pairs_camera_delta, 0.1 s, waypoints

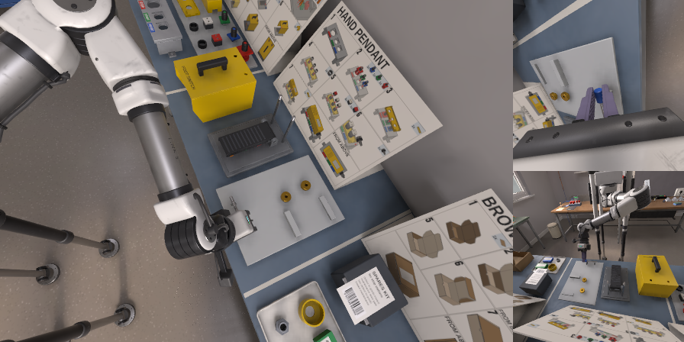R -29 144 602, 34 19 92, -85 49 21, 14. Base. Camera 652, 14 -40 -91

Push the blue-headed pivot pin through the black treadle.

position x=+10 y=-14 z=-8 rotation rx=+0.0 ry=+0.1 rz=+0.0 grip=-14 | base forward=+0 left=+0 turn_left=+0.0
